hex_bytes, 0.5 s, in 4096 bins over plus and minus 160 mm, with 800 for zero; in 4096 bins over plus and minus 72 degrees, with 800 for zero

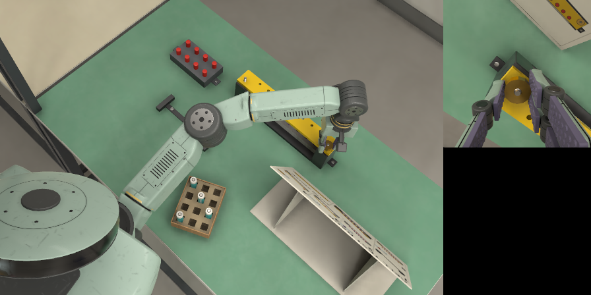R 346 1244 611, 0 100 0, -100 0 6, 27. Base. Camera 1367, 3 90 43, 100 -3 0

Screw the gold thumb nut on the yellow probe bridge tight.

8018008007FF802A53FFF800800800
